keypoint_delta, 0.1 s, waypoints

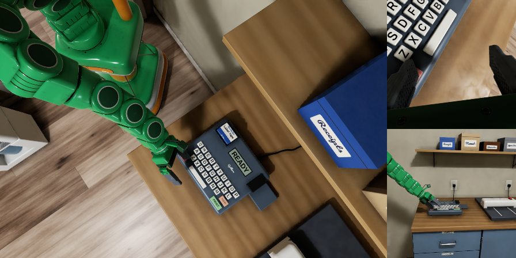R -38 879 -22, 45 69 -57, -25 -52 -82, 93. Camera 974, 0 99 13, 100 0 0

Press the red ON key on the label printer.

R500493500502502504499499496
